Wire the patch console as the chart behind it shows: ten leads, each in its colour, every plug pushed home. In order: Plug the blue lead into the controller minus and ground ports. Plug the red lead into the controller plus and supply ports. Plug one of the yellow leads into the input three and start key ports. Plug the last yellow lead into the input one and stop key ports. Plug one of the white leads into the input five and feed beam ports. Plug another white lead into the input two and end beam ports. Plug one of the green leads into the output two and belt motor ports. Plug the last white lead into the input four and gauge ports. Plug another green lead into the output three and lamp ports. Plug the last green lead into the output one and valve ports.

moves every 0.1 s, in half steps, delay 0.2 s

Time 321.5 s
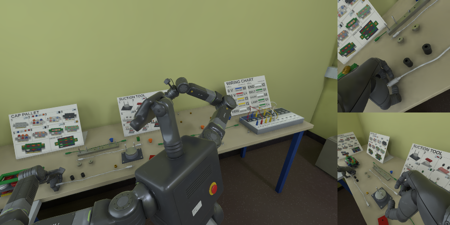C528 R477608462456577454428500570018t517524606i517570607m506544574r490541566l478539560e584610477 L346681404500600501528501404010t518471606i518435607m506456574r490460566l479461560e386628310

Li500504501
Lt500499500i500504501
Lt500499500i501505500
Lt500498500i501505500
Lt500500499i500501499
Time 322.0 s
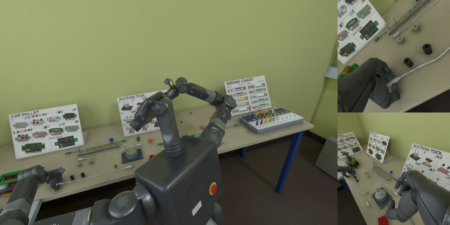C528 R477608462456577454428500570018t517524606i517570607m506544574r490541566l478539560e584610477 L346681404500600501528501404002t518466606i518441608m506456574r490460566l479461560e386628310

Lt500498498i500502498m500500498r500499498l500500498
Lt501496497i501503497m500500497r500500497l501500497
L502498500m500500497
Li501504499m500500497r500500497l501499497
Lm500500497r500500497
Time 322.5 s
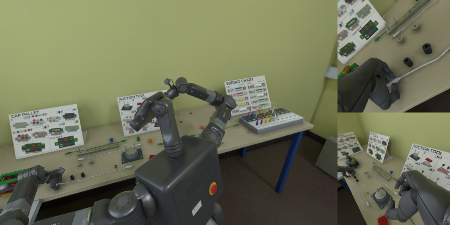C528 R477608462456577454428500570018t517524606i517570607m506544574r490541566l478539560e584610477 L346681404500600500528500404001t518465605i519443607m506456571r490460563l479461557e386628310

Li500504499m500500497l501500498
R496500500 L502490498t500496499m500500497r500500497l500500498
R490500500 L502484498e498488502
R482502500 L500476498m500500497r500499497l500500498
R480502500500500502500 L500470500
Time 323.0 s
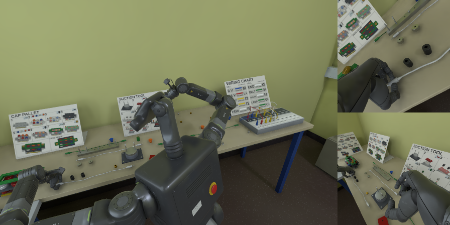C528 R476608462456577454428500570018t517524606i517570607m506544574r490541566l478539560e584610477 L346680404500600500528501404001t518465606i519443607m507456567r491460560l479460554e386628310

R478502500 L500454498504500498500m500500497r499499498l500499498
R480502500 L502436498508502494500
R480502500 L500412498514502492500
R480502500e486488504 L500396498518502490500m500499499r500498499l500499499
R478504502 L500388496522504490500
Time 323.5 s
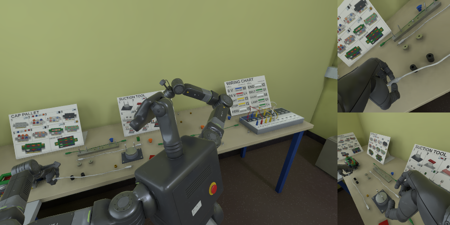C528 R470609462455577454428500570018t517524606i517570607m506544574r490541566l478539560e580609479 L346669404502600504527504404001t518465606i519443608m507456564r490459557l478459552e386625309

R480504502 L500388496522504490500e500476498
R478506500 L500388498520504488500e502474502
R480506500 L500388498520504488500e498474512
R480506500 L500388498522504490500e500478510
R482506500 L502390498522504490500e496476518
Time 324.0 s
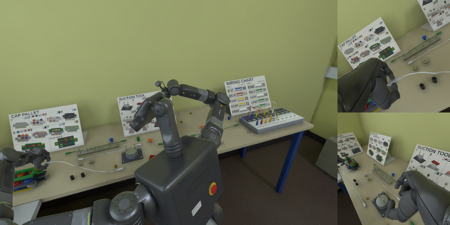C528 R464611463455577454428500570018t517524606i517570607m506544574r490541566l478539560e576607480 L346640404513597522526519405001t518465606i519443608m507455563r490457556l478459551e386619308

R482506500 L502390500520504488500e500474520
R480508502 L504392500518502488500
R480508502 L512390504518500488500
R482506502 L522394508516498488500
R482506500 L536396516512496486500
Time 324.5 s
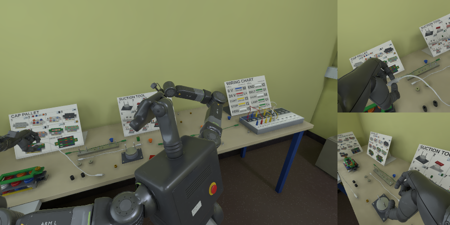C528 R458613463455577454428500570018t517524606i517570607m506544574r490541566l478539560e571605482 L346611405523589539526533409001t517465606i519443608m507455563r490457556l478459551e386612312

R482506500 L548402520508494484500
R480508500 L560414528504490484500e506460510
R480508500 L570420532500486484500e510454508
R482506500 L580428535496486484500
R482508502 L582440537492484484500
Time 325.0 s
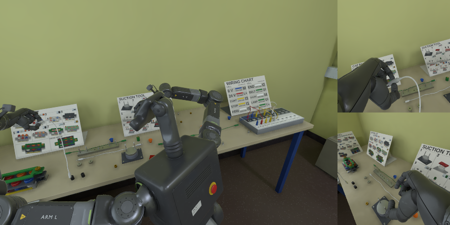C528 R453615464455577454428500570018t517524606i517570607m506544574r490541566l478539560e567604483 L358586410532582548536536414001t517465606i519443608m507455563r490457556l478459551e387604317

R480504502 L584440539492484484500
R480508500 L588442539492484482500
R480506500 L588442539492484482500e522442530
R480506500 L586442539492484484500
R482506500 L586442539492484484500
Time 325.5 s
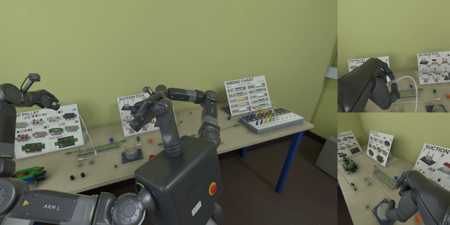C528 R447618464455577454428500570018t517524606i517570607m506544574r490541566l478539560e562604484 L380570420538580547553523418001t517465606i519443608m507455563r490457556l478459551e390592321

R482508500 L586442539492484482500
R484506502 L586442539492484482500
R486504498 L584444537492484484500
R484504486502500500500 L574450531492486486500
R478506476502500498500e470484500 L556460522494488488500e540458534
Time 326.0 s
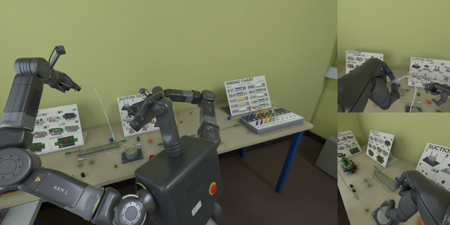C528 R442620465455577454428500570018t517524606i517570607m506544574r490541566l478539560e556604485 L405554432544577546568506427001t517465606i519443608m507455563r490457556l478459551e401574334

R468510464504500496500 L530478510e524476518
R460512456506500494500 Le508492506
R458516452508500494500
R458514454508500494500 L498498496
R466512460506500494500
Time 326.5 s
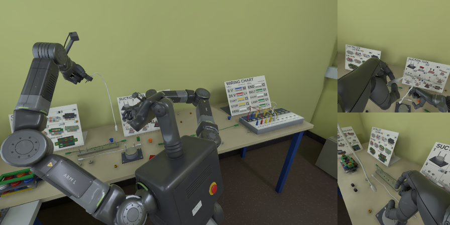C528 R433623457459580457428500570018t517524606i517570607m506544574r490541566l478539560e545599485 L413549435545576547572500431001t517465606i519443608m507455563r490457556l478459551e407568339

R476508470504500496500
R488502482
hold
hold
R502498500
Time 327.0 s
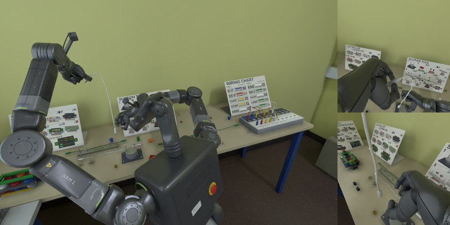C528 R427626450461583460428500569018t517524606i517570607m506544574r490541566l478539560e536597484 L412549435545576547572500430001t517465606i519443608m507455563r490457556l478459551e407568338

hold
hold
hold
L502500498
hold
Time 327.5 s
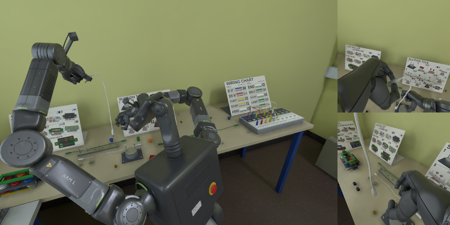C528 R427626451461583460428500569018t517524606i517570607m506544574r490541566l478539560e536597484 L412549435545576547572500430001t517465606i519443608m507455563r490457556l478459551e407568338

hold
hold
hold
hold
hold
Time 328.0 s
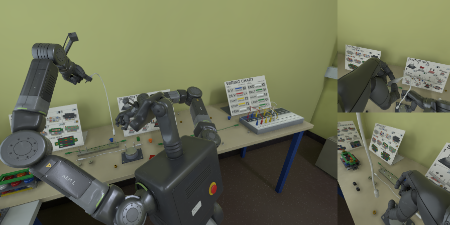C528 R427626451461583460428500569018t517524606i517570607m506544574r490541566l478539560e536597484 L413549435545576547572500430001t517465606i519443608m507455563r490457556l478459551e407568338

hold
hold
hold
hold
Lt502496498
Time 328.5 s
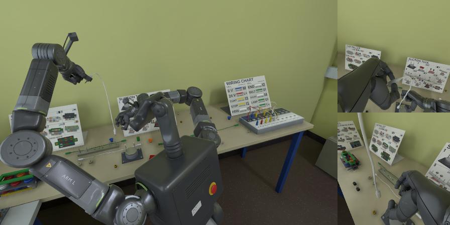C528 R427626451461583460428500569018t517524606i517570607m506544574r490541566l478539560e536597484 L413549435545576547572500430001t517465606i519443608m507455563r490457556l478459551e407568338

hold
hold
hold
hold
hold
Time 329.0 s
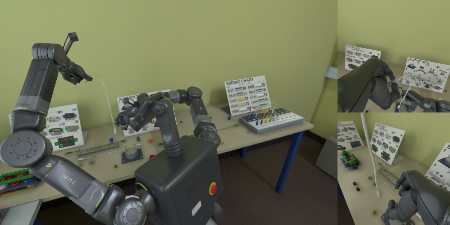C528 R427626451461583460428500569018t517524606i517570607m506544574r490541566l478539560e536597484 L413549435545576547572500430001t519465606i519443608m507455563r490457556l478459551e407568338

hold
hold
hold
hold
R498498482498502504500
R496498468496502506500
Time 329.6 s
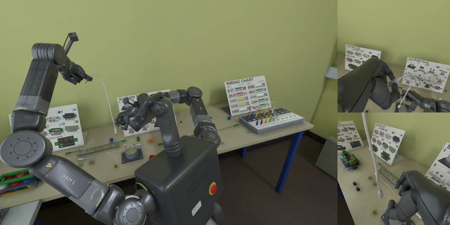C528 R427626451461583460428500569018t517524606i517570607m506544574r490541566l478539560e536597484 L413549435545576547572500430001t519465606i519443608m507455563r490457556l478459551e407568338

R496498472496500504500
R500498488498500502500
hold
hold
R498498498
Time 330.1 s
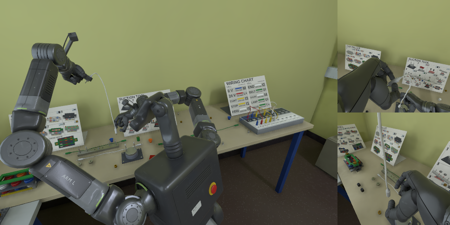C528 R426626446458581458429499570018t517524606i517570607m506544574r490541566l478539560e535597484 L412549435545576547572500430001t519465606i519443608m507455563r490457556l478459551e407568338

R494496496502500502500
R492496492504500502500
R494498492
R494498490
R494498490e492492496
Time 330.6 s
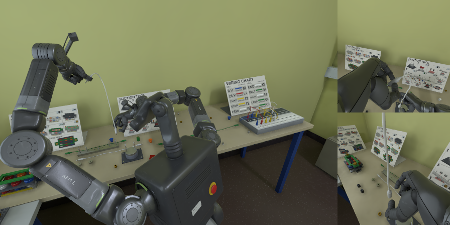C528 R425626445458581459429498570018t517524606i517570607m506544574r490541566l478539560e534596484 L413549435545576547572500430001t519465606i519443608m507455563r490457556l478459551e407568338

R496498492
hold
hold
hold
Lt500495498i501505498
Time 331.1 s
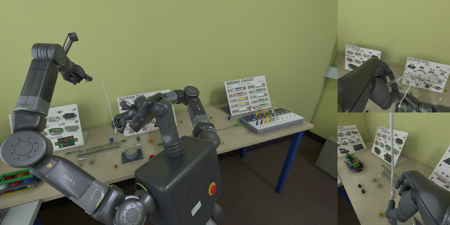C528 R423626444458581459429498570018t517524606i517570607m506544574r490541566l478539560e532595483 L412549435545576547572500430001t519465606i519443608m507455563r490457556l478459551e407568339

hold
hold
hold
hold
hold
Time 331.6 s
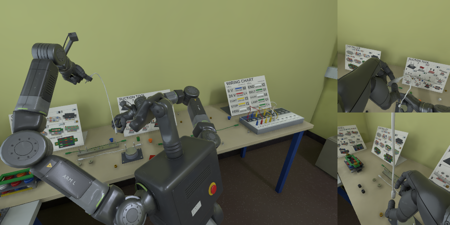C528 R423626444458581459429498570018t517524606i517570607m506544574r490541566l478539560e532595483 L412549435545576547572500430001t518465606i519443608m507455563r490457556l478459551e407568339

hold
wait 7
R500496498t500505500i500496500
R500496496
R500498496i500496500
Ri500496501
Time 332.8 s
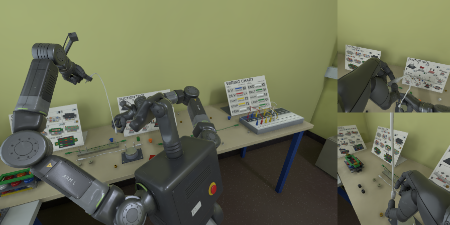C528 R423626444457581459429498570015t517526606i517569607m506544574r490541566l478539560e532595483 L413549435545576547572500430001t518465606i519443608m507455563r490457556l478459551e407568339

Rt500501500i500496500
Rt500501500i500495500
Rt500502500i501495500
Rt500503500i500495500
Rt500503500i500495500
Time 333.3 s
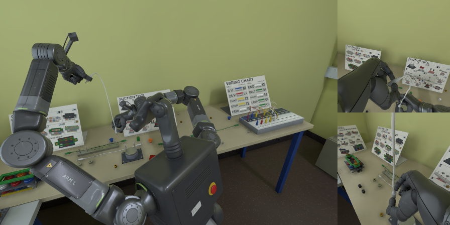C528 R423626444457581459429498570009t517530606i518563608m506544574r490541566l478539560e532595483 L413549435545576547572500430001t518465606i519443608m507455563r490457556l478459551e407568339

Rt500503500i500495500
Rt500503500i500495500
Rt500501500i500499500
Rt501501499i501498498m500500499l501500499
Rt501504497i501495496m500500497r500500497l501500497
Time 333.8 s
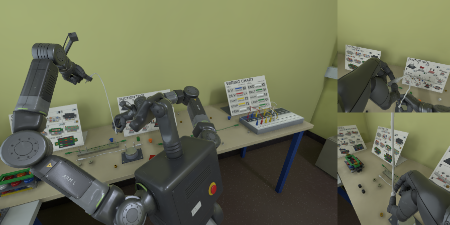C528 R423626444458581459429498570002t517533607i518557609m506544574r490541566l478539560e532595483 L413549435545576547572500430001t518465606i519443608m507455563r490457556l478459551e407568339

Rt501506497i501493496
Ri501494497m500500497
Rt500506497i501493497m500500497r500500497l500500498
Rt500507497m500500497l500500498
R502494500t500506497m500500497r500500497l501500498 L502502498
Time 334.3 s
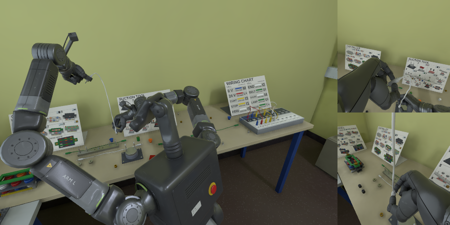C528 R423626444458581459429498570001t518534606i519556608m506544571r490540563l479539557e532595483 L413549435545576547572500430001t518465606i519443608m507455563r490457556l478459551e407568339

R508476508m500500497r500500497l501501498 L500522498
R516454518t500505498m500500497l500501498 L500546496
R524432526500500498500i501494497m500500497r500501497l500500498 L498570496e466532466
R528418532m500500497l500500498 L498584494e464538460
R530410534t500504498l500501498 L498594494e464544462
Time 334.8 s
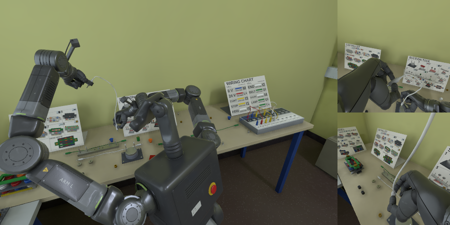C528 R425620446458581459429498570001t518534606i518556608m506544566r491540559l479540553e534594483 L412556435545576547572500430001t518465606i519443608m507455563r490457556l478459551e404571336

R530410534500500496500m500501498r499501499 L498596496e468546468
R524406530502498494500r499501499 L500596500
R520406524506498494500r499501499l500501499 L504594502
R514402514508500492500r500501499 L510594506502500498500
R508400506510500490500r500501499 L516592512504500496500e482536486
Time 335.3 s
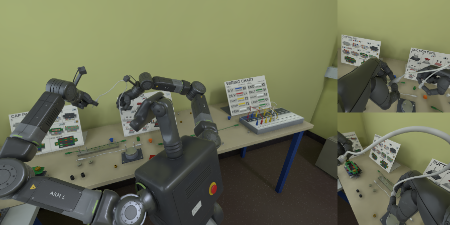C528 R432596455461583460428500570002t518534606i518556608m506545563r490542557l478541551e540587480 L412581435545576547572500430001t518465606i519443608m507455563r490457556l478459551e395582327

R500398498512500488500 L520588518506500494500
R496398492516500486500 L526588524508500492500
R490398486518500484500 L528588528508500492500
R488402484518500486500 L530584530508500492500
R490416486514500488500 L526568526508500494500e492524520
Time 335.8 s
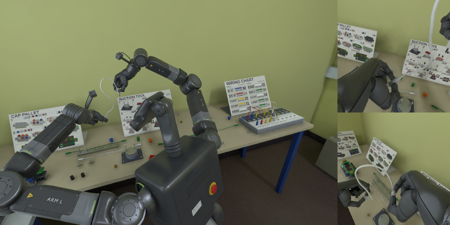C528 R433571456470590469428500570002t518534606i518556608m506545563r490543556l478542551e531574471 L417606440549571550572500430001t518465606i519443608m507455563r490457556l478459551e390592324

R496434490512502490500 L522554520506500496500e494518516
R500464494 L514526510e498506508
R502484498 L508508504e498506506
Le500500502
hold
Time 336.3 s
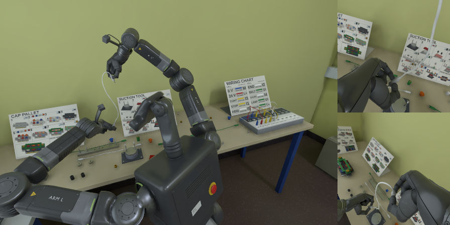C528 R431554454479595478428500570002t518534606i518556608m506545563r490543556l478542550e518561454 L422620445552567554572500430001t518465606i519443608m507455563r490457556l478459551e388598328

hold
hold
hold
hold
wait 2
Lt500498499i500502499
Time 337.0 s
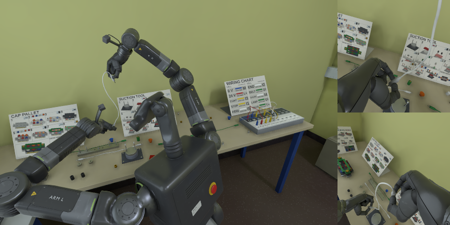C528 R431555454478595478429500570002t518534606i518556608m506545563r490543556l478542550e518561454 L422620445552567553572500430001t518465606i519443608m507455563r490457556l478459551e388598328

Lt500501500i500501500
Li500499500
Lt500502500i500498500
Lt500502500i500497500
Lt500503500i500497500
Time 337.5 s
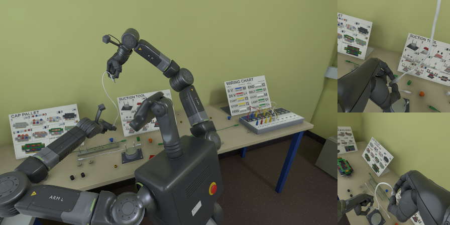C528 R431555454478595478429500570002t518534606i518556608m506545563r490543556l478542550e518561454 L422620445552567553572500430003t518467606i518442608m507455563r490457556l478459551e388598328

Lt499508500i499491500m500501504r500500503l500500502
Lt499509501i499489499m500502507r500501504l500501503
Lt499506501m500502508r500502507l501502506
Lt499502500i499496500m500500506
Lm500499504r500500504l500500503
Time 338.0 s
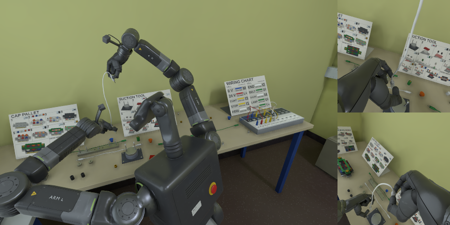C528 R431555454478595478429500570002t518534606i518556608m506545563r490543556l478542550e518561454 L422620445552567553572500430017t517476607i518431607m507457569r490458560l478460554e388598328

Lm500499503r500500502l500500502
Lr500500502l500500502
hold
L502500498
L500504496r500501501
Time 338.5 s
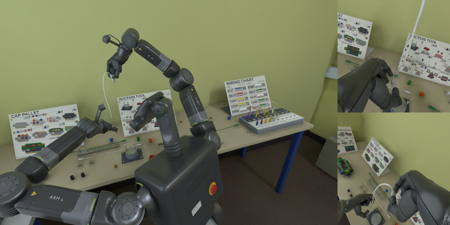C528 R431555454478595478429500570002t518534606i518556608m506545563r490543556l478542550e518561454 L422620445552567553572500430018t517476606i517430608m507456574r490459565l478460558e388598328

L498512496
L496520494498500500500
L494524492498500502500l500501501
L494526492
L498522496
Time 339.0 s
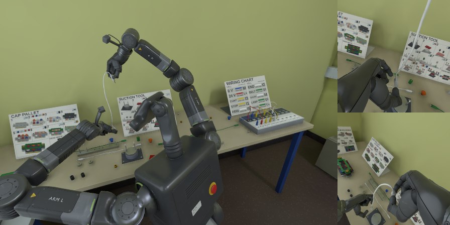C528 R431555454478595478429500570002t518534606i518556608m506545563r490543556l478542550e518561454 L421623444551567553572500430018t517476606i517430608m507456574r490460566l478460559e388599327

hold
hold
hold
L502498498
L502498500498500500500
L504496502496500494500
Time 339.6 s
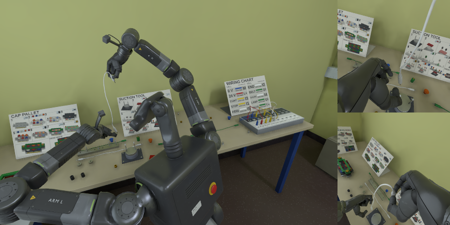C528 R431555454478595478429500570002t518534606i518556608m506545563r490543556l478542550e518561454 L420627443551568553572500430018t517476606i517430608m507456574r490460566l478461560e387602326

L506494506496502488500
L506492510498502488500
L508492510498502492500
L512492510
L512494510
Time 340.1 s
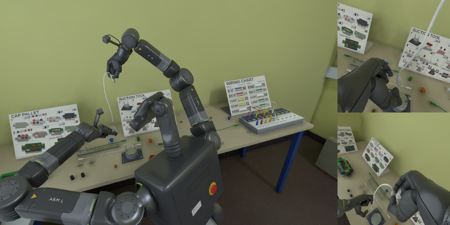C528 R431555454478595478429500570002t518534606i518556608m506545563r490543556l478542550e518561454 L421626445556565551571493430018t517476606i517430608m507456574r490460566l478461560e387602328

hold
L504496502
hold
hold
L506498502t501497500i501503500
L508496504t501495500i501505500
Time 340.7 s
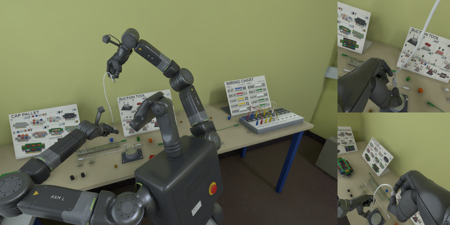C528 R431555454478595478429500570002t518534606i518556608m506545563r490543556l478542550e518561454 L422625446557565550571492430018t517476606i517430608m507456574r490460566l478461560e387601330

Li501505500
Li500505500
Li500505500
Lt500499500i500505500
Lt500498500i501505500
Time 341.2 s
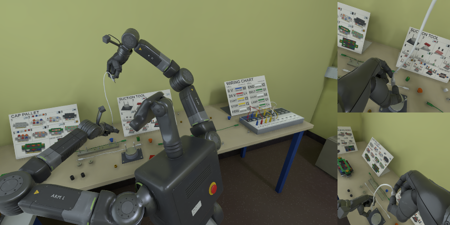C528 R431555454478595478429500570002t518534606i518556608m506545563r490543556l478542550e518561454 L423625447557565550571492430010t518471606i518436608m507456574r490460566l478461560e387601331

Lt500497500i501505500
Lt500496500i501505500
Lt500496500i500505500
Lt500496500i500505500
Lt500499499i500502499
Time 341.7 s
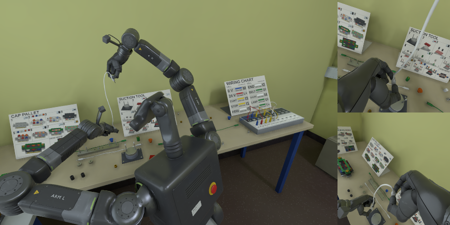C528 R431555454478595478429500570002t518534606i518556608m506545563r490543556l478542550e518561454 L423625447557565550571492430003t517468607i519443608m507456574r490460566l478461560e387601331

Lt501497497i501504496m500500498r500499498l501499498
L504498500t501494496i502506495m500500497r500500497
Lm500500497l501499497
Lt500494497i501508496m500500497r500500497l501500497
Lm500500497r500500497
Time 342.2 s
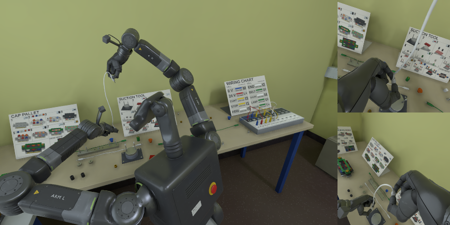C528 R431555454478595478429500570002t518534606i518556608m506545563r490543556l478542550e518561454 L423625447557565550571492430001t518466606i519444608m507456572r490460564l479460558e387601331

Lm500500497r500500497l500500498
L502498500m500500497r500500497l500500498
R506510500498500502500 L502494496
R514534500496500504500 L500486486500500502500t500495497i501507496m500500497r500499497l500499498
R522560502492500508500e552534560 L496476476498500506500t500496498i501507497m500500497l500499498e504486478
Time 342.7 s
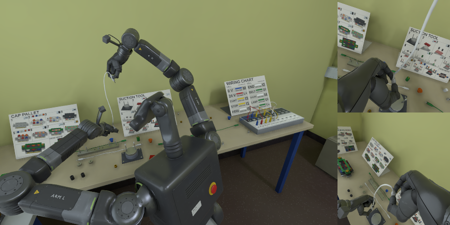C528 R431555454478595478429500570002t518534606i518556608m506545563r490543556l478542550e518561454 L423625447557565550571492430001t518466606i518444608m507456567r491460560l479460554e387601331

R530578504488500512500e569548572 L496470468498500508500m500500497l500499498e506482472
R534590502484498514500e571560574 L496464464498500508500m500499498r499499499
R534594500484498514500 L494464462496500506500r499499499l500499499
R528596496486500512500 L496464464496500506500
R524594490488500512500 L498462466498500508500r500499499l500499499
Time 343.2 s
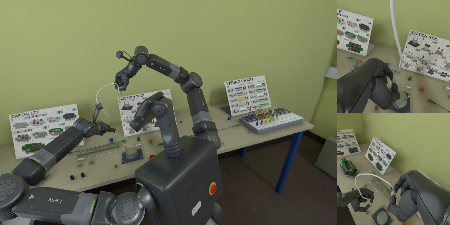C528 R437574454469590469428500570002t518534606i518556608m506545563r490543556l478542550e532571469 L421619440553569549571495430001t518466607i518444609m507456563r490459557l479459552e388598325

R520598484488500510500 L504458466498500508500
R514596480488498510500e540552528 L508456470496500508500r500499499
R510596478488498510500 L514454474496500508500
R508596476490500508500 L518456480498500508500
R506586476490500508500 L518460484498500506500e510476496
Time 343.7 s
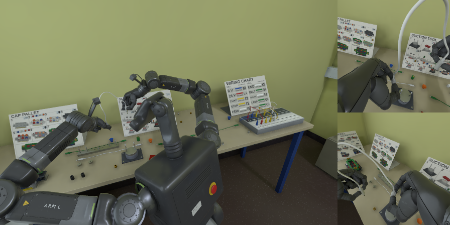C528 R441599451460582459428499570002t518534606i518556608m506545563r490543556l478542550e546587480 L421609431548574548572498430002t518466607i518444609m507455563r490458556l478458551e390594319

R506572478492500506500 L514466486498500504500e510478498
R506546486494500504500 L510476488498500502500e508484498
R502522492 L506488494
hold
R500498498
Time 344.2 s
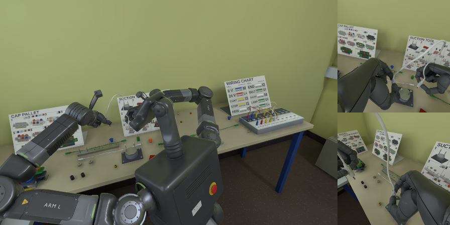C528 R442618446455577454428500570002t518534606i518556608m506545563r490543556l478542550e552597484 L424601428545576547572500430002t518466607i518444609m507455563r490457556l478458551e392589317

hold
hold
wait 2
B498495497
B493485491
L506496500500500502500 B488474485
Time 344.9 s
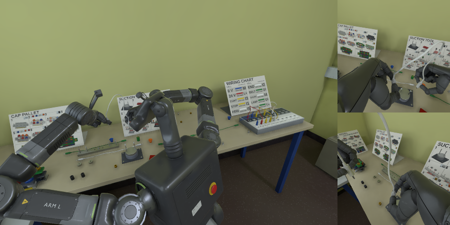C528 R442618446456577454428500570002t518534606i518556608m506545563r490543556l478542550e552598484 L424601428545576546572500430002t518466607i518444609m507455563r490457556l478458551e392588318

B484465479
B480457474
B476449470
B473443467
B472441465
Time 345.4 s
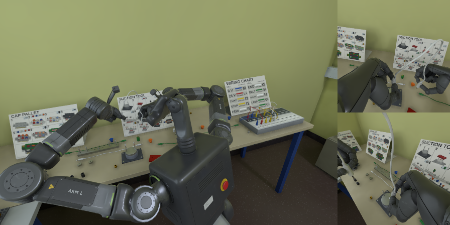C528 R463618456453577457433500574002t518534606i518556608m506545563r490543556l478542550e575598488 L444600439548576544567501426002t518466607i518444609m507455563r490457556l478458551e405588331

B471439463
B471440464
B472442465
L500498498 B474446468
B477452471
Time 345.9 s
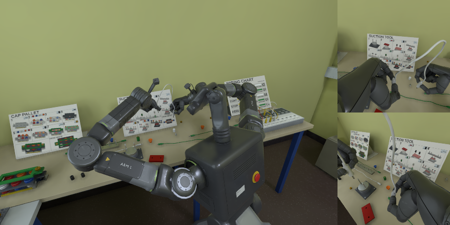C528 R509618473448577463443500582002t518534606i518556608m506545563r490543556l478542550e624598490 L488600459553576537557500418002t518466607i518444609m507455563r490457556l478458551e436588356

B481460476
B486469481
B491478487
B495488493
B498494497
